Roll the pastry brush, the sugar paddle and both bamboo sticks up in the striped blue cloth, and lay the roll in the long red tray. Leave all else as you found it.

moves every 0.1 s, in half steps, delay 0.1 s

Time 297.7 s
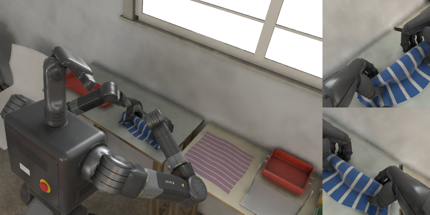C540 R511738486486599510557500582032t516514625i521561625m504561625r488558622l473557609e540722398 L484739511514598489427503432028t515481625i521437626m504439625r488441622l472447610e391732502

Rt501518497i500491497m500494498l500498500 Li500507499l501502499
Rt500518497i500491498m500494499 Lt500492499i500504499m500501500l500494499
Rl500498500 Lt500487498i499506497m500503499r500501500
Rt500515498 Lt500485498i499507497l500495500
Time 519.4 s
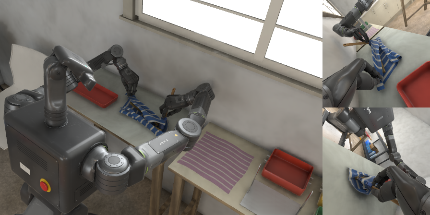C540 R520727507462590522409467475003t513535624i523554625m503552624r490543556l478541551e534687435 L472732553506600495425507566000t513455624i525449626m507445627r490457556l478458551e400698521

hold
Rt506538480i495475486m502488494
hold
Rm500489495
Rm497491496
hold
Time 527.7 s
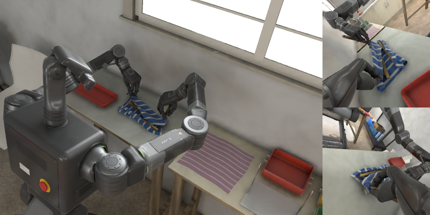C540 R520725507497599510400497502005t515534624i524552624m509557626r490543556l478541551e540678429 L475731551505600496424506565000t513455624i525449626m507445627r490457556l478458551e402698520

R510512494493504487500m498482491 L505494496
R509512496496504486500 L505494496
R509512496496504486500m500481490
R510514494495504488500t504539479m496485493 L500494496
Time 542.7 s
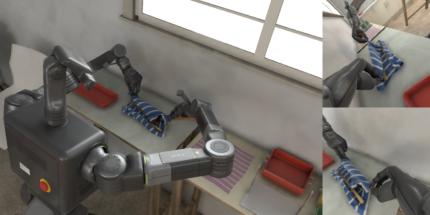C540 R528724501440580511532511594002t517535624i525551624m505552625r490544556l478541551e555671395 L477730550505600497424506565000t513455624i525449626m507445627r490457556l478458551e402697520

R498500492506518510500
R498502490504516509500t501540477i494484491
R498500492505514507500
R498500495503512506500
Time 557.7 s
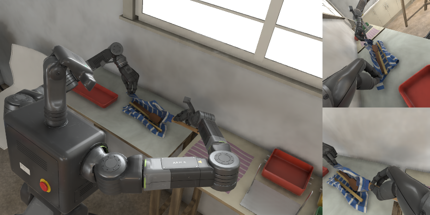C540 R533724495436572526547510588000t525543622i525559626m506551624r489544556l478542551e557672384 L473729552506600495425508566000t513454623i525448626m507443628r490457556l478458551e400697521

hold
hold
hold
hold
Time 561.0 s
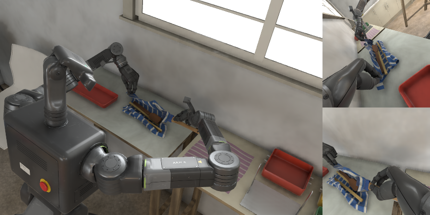C540 R533724495436572526547510588000t525543622i525559626m506551624r489544556l478542551e557672384 L473729552506600495425508566000t513454624i525448626m507443628r490457556l478458551e400697521

R510494494 L497502501
R510494494 L500502500
R507496495 L501502498
R504494497 L502502496
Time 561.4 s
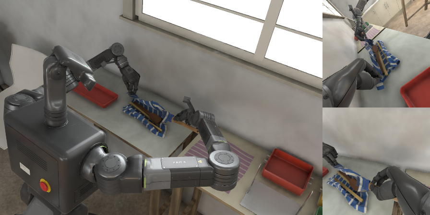C540 R532724496436572526547510588000t525543622i525558626m506551624r489544556l478541550e557672384 L474729551506600496425507566000t513454624i525448626m507444628r490457556l478458551e401697520

R501494498 L506500494
R500494500 L506500494
R498496499 L508500493
R497494501 L508502493
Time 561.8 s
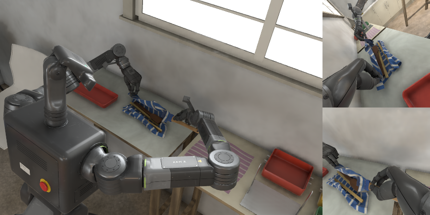C540 R532724496436572526547510587000t525543622i525558626m506551624r489544556l478541550e556671385 L476729550505600496425506565000t513454624i525448626m507444628r490457556l478458551e402697520

R496494500 L512500490
R495494502 L509498491
L506498494
hold
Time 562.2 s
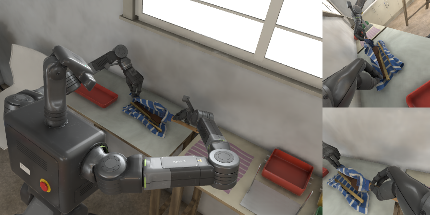C540 R532723496436572527548510587000t525543622i525558626m506551624r489544556l478541550e556671385 L479730549505600497424506565000t513454624i525448626m507444628r490457556l478458551e404698520

L499498497
hold
hold
hold
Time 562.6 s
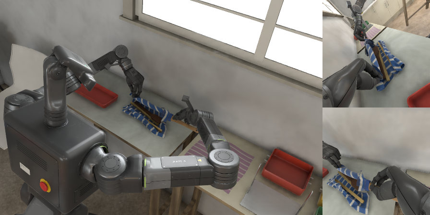C540 R532723497436572527548510587000t525543622i525558626m506551624r489544556l478541550e556671385 L479730548505600497424506565000t513454624i525448626m507444628r490457556l478458551e404698520

hold
hold
hold
hold
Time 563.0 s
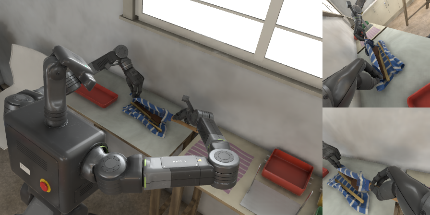C540 R532723497436572527548510587000t525543622i525558626m506551624r489544556l478541550e556671385 L479730548505600497424506565000t513454624i525448626m507444628r490457556l478458551e404698520

hold
hold
hold
hold
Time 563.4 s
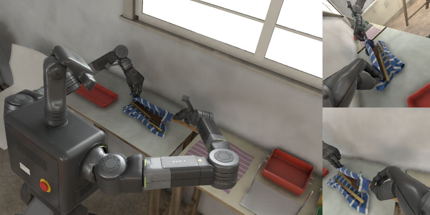C540 R532723497436572527548510587000t525543622i525558626m506551624r489544556l478541550e556671385 L479730548505600497424506565000t513454624i525448626m507444628r490457556l478458551e404698520

hold
hold
hold
hold
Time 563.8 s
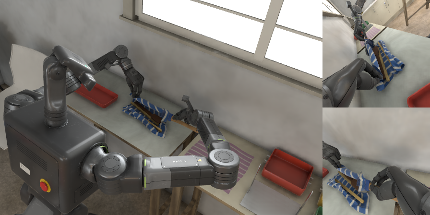C540 R532723497436572527548510587000t525543622i525558626m506551624r489544556l478541550e556671385 L479730548505600497424506565000t513454624i525448626m507444628r490457556l478458551e404698520

Rt496530482m499486491
hold
hold
hold
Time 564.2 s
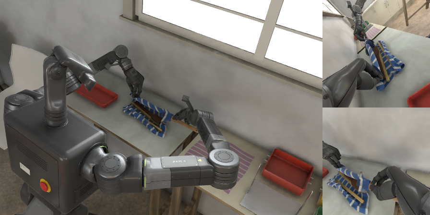C540 R532723497436572527548510587000t525543622i525558626m506551624r489544556l478541550e556671385 L479730548505600497424506565000t513454624i525448626m507444628r490457556l478458551e404698520

hold
hold
hold
hold
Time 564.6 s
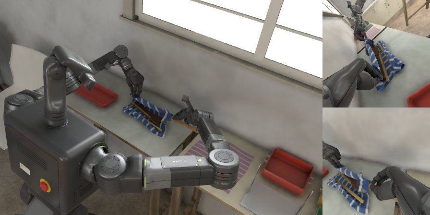C540 R532723497436572527548510587000t525543622i525558626m506551624r489544556l478541550e556671385 L479730548505600497424506565000t513454624i525448626m507444628r490457556l478458551e404698520

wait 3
R498496499501498498500
R500496500502496496500
R500494500503492495500
R502494501504490493500 L499496497e496496503
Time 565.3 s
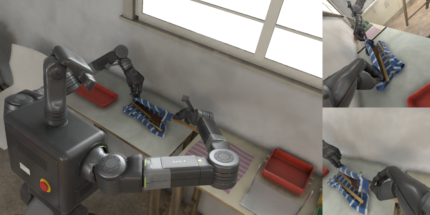C540 R532723497437573526546509588000t525543622i525558626m506551624r489544556l478541550e556671385 L479730548505600497424506565000t513454624i525448626m507444628r490457556l478458551e404698520

R501494503505486491500 Le496496503
R500494504505482487500 L499498497
R498494504506480485500 L499496497
R501494503507478486500 L500496496
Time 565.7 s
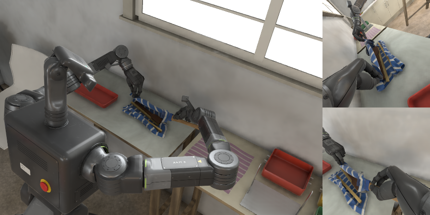C540 R532723498440577522537503593000t525543622i525558626m506551624r489544556l478541550e557673386 L479730548505600497424506565000t513454624i525448626m507444628r490457556l478458551e403697520

R502494501507478486500
R501494503507478486500 L499498497
R501494503506478485500 L499498497
R500494504507478486500
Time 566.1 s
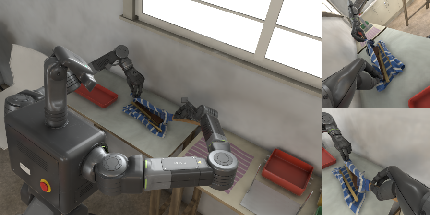C540 R533722498444581517523495597000t525543622i525558626m506550624r489544556l478541550e556676388 L480729547505600497424506565000t513454624i525448626m507444628r490457556l478458551e403698520

R501492503508480484500 L499498497
R499494502507480486500e497502514 L499498497
R501492503506478485500 L499498497
R499494502506478485500 L499500497
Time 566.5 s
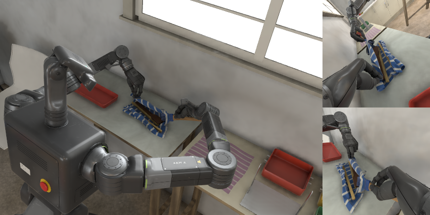C540 R533722499451586514508489599000t525543622i525558626m506550624r489544556l478541550e556677390 L480729547505600497424506565000t513454624i525448626m507444628r490457556l478458551e404698520

R498494504507478486500
R498492504508478484500 L499500497
R498492504508478484500
R496492500506478485500 L497496496
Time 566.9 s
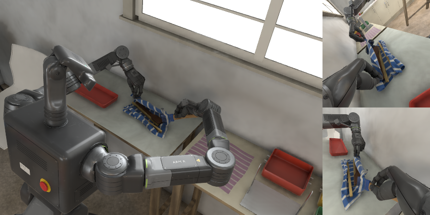C540 R534721500458590511491484598000t525543622i525558626m506550624r489544556l478541550e555678393 L480730547505600497424506565000t513454624i525448626m507444628r490457556l478458551e404697520

R496494500506478485500 L497498496
R496494503507480486500 L499498497
R496496503507480486500 L499498497
R496492503506478485500 L500498496
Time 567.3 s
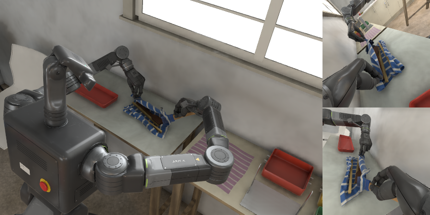C540 R534721500465593510476481595000t525543622i525558626m506550624r489544556l478541550e555679395 L480730547505600497424506565000t513454624i525448626m507444628r490457556l478458551e404698520

R496492503506478485500
R496492503507478486500
R495494502507478486500 L499498497
R496494500507478483500e499494515 L500498496
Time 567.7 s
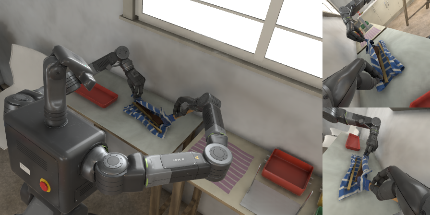C540 R533720501473596510460479589000t525543622i525558626m506550624r489544556l478541550e554680398 L481730546505600497424506565000t513454624i525448626m507444628r490457556l478458551e404698520

R496494500507478483500e499492515 L501498494
R497494501508478484500
R495492502507478486500 L499496497501500498500
R494494499506478485500
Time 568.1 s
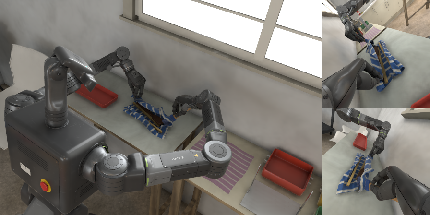C540 R533719502482598512445480581000t525543622i525558626m506550624r489544556l478541550e554679400 L481730546505600497424506565000t513454624i525448626m507444628r490457556l478458551e404699520

R494496499506478485500
R495496497507478486500 L498498499
R494496499507480486500 L501498498
R494496499506478485500
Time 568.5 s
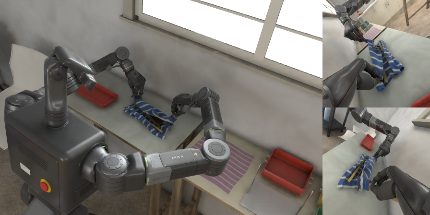C540 R533719502490598514431483571000t525543622i525558626m506550624r489544556l478541550e553679403 L481730546505600497424506565000t513454624i525448626m507444628r490457556l478458551e403699520

R492496498507478483500t496531481m499487492 L500496496
R493496496507478483500
R493496496507478486500 L500498496
R493496496507478486500
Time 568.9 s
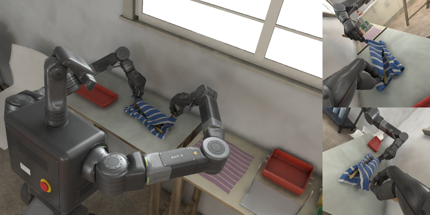C540 R532719502498598518420488559000t525543622i525558626m506550624r489544556l478541550e553679404 L482730545505600497424506565000t513454624i525448626m507444628r490457556l478458551e404699520

R493498496507478486500e497492510 L500498496
R493496496506478485500
R495494497506478485500 L500498496
R494496499506480485500
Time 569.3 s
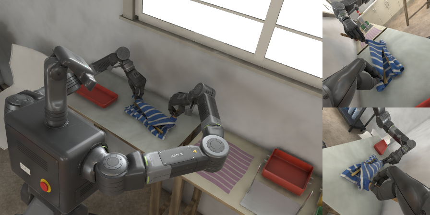C540 R531719502504597523411493546000t525543622i525558626m506550624r489544556l478541550e553677405 L482730545505600497424506565000t513454624i525448626m507444628r490457556l478458551e404699520

R494498499507480486500
R493498496507478486500 L499498497
R494500494506478485500 L500498496
R491500495507478483500
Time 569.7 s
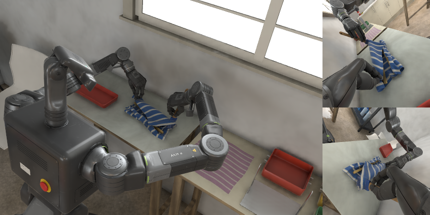C540 R530718502510595529405500532000t525543622i525558626m506550624r489544556l478541550e552677406 L482730544505600497424506565000t513454624i525448626m507444628r490457556l478458551e404699520

R491500495507478483500 L502496496
R490500493507478486500
R490500493507478486500 L500498496
R492500494506480485500 L499498497498500499500
